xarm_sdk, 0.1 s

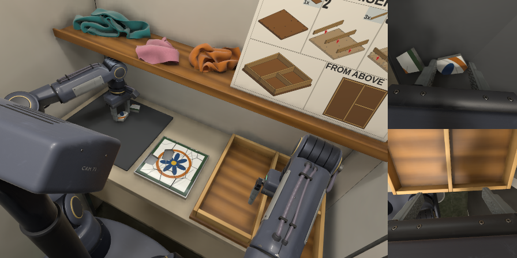R 279 -361 173, 0 0 -100, 0 -100 0, 110. L 501 293 34, 1 0 -100, -98 18 -1, 57. Base. Camera -87 -225 717, 68 21 -70, 41 -91 12
right.set_servo_cartesian([278.7, -361.3, 172.9, -180.0, 0.1, -0.1])
right.set_gripper_position(850)
left.set_servo_cartesian([500.5, 293.3, 34.0, -179.7, 0.0, -100.5])
left.set_gripper_position(440)
base.move(0.0, 0.0, 0.0)

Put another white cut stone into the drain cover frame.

right.set_servo_cartesian([278.7, -361.2, 173.0, -180.0, 0.0, -0.1])
left.set_servo_cartesian([497.7, 284.5, 41.9, -179.8, 0.0, -95.1])
left.set_gripper_position(409)
